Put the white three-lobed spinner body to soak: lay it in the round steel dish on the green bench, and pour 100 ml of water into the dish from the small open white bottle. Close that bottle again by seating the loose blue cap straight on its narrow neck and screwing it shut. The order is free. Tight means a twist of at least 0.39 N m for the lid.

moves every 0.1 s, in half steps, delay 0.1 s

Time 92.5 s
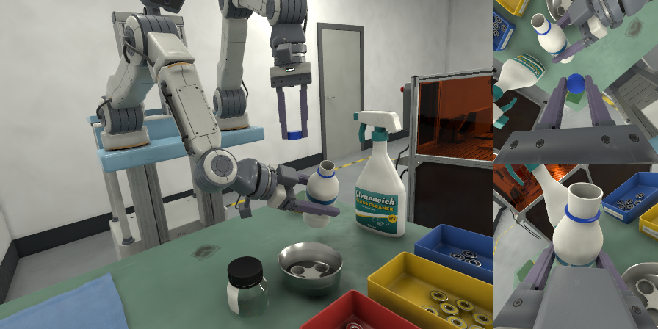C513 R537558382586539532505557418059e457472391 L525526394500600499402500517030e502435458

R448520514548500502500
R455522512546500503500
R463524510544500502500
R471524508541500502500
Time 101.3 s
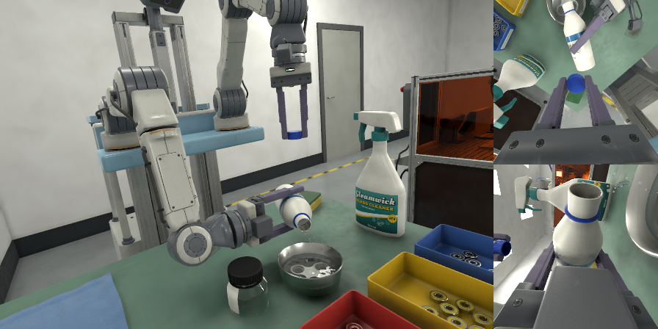C513 R526561385585505552501599490059e453493381 L525526394500600499402500517030e502435458

hold
hold
hold
hold
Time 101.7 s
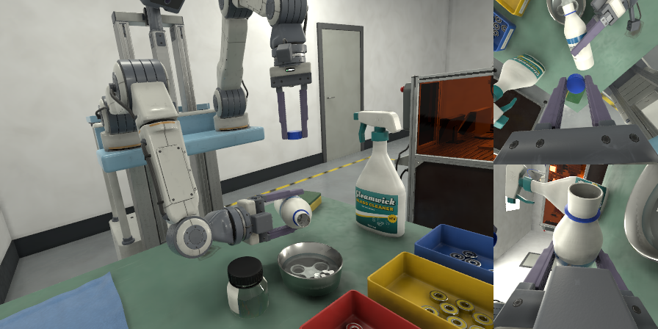C513 R526563386585510551501598480059e453491382 L525526394500600499402500517030e502435458

hold
hold
hold
hold
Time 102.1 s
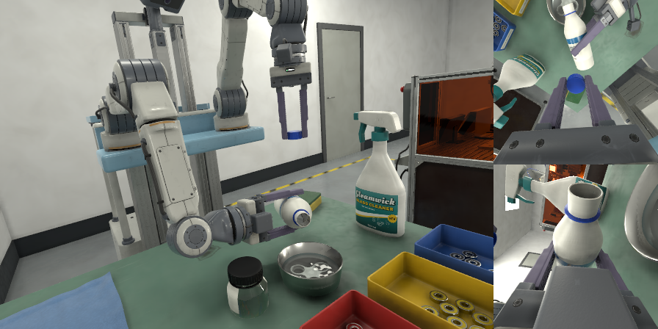C513 R526563386585510551501598480059e453491382 L525526394500600499402500517030e502435458

hold
hold
hold
hold
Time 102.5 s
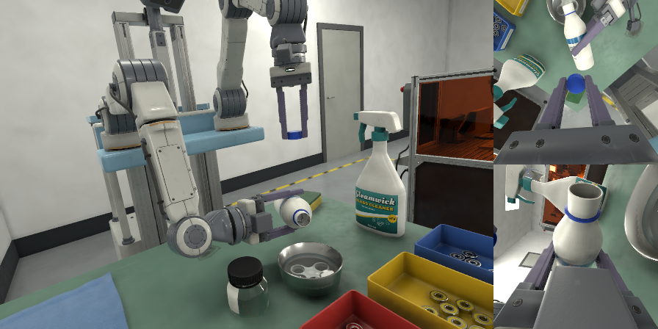C513 R526563386585510551501598480059e453491382 L525526394500600499402500517030e502435458

hold
R500500500494500498500
R500502500487500499500
R499506497475500498500
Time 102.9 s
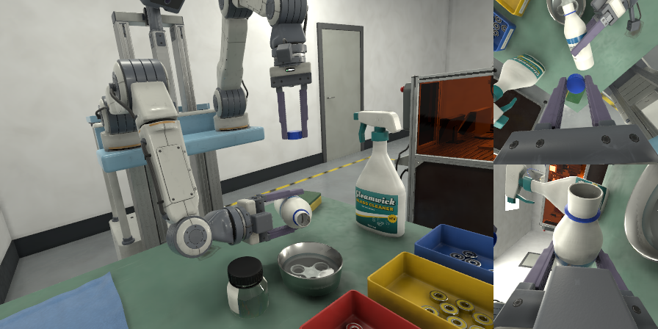C513 R526563386585510551501598478059e453491382 L525526394500600499402500517030e502435458

R499508497466500497500
R502508497459498498500
R505502496454498497500
R510492495452500498500
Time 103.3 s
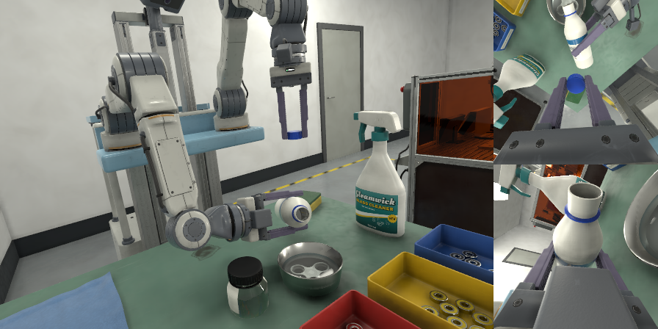C513 R526564385586518548503592460059e453486383 L525526394500600499402500517030e502435458

R516482494452500498500
R526476493452500498500
R535472489452500498500
R546472487450500497500
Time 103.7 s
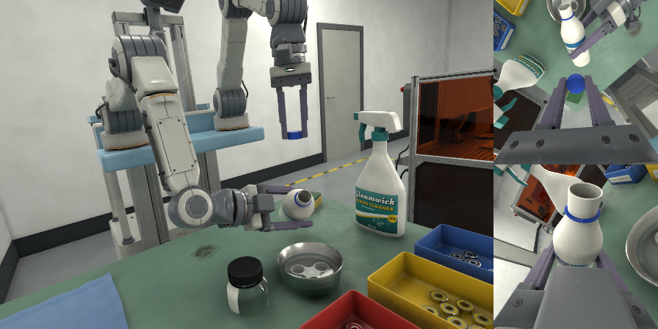C513 R529561384586529542504578437059e454477387 L525526394500600499402500517030e502435458

R555472485450500497500
R562474485450500497500
R566478482450500497500
R568484482452500498500
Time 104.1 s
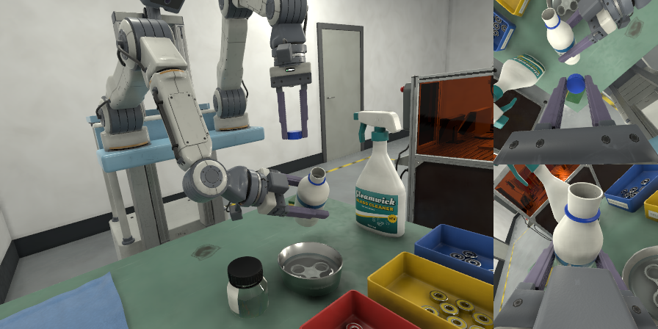C513 R538557382586538533505557418059e458471393 L525526394500600499402500517030e502435458

R568490482452500498500
R566498482452500498500
R563504483450502497500
R556516483450502497500
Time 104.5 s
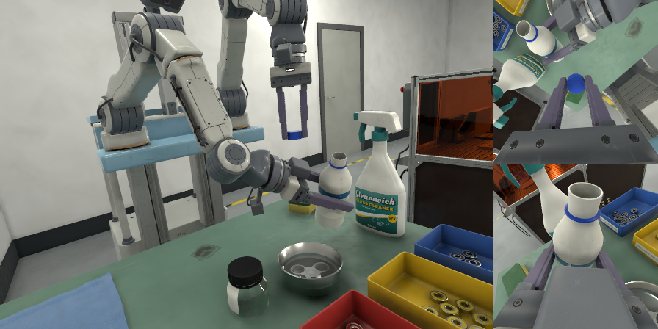C513 R549556379587545521506533406059e462469397 L525526394500600499402500517030e502435458

R549528486453502496500 L503500499
R540542490459500498500 L512500493501500503500
R530550490466500497500 L527500484500500504500
R519546493477500499500 L549496465497500508500
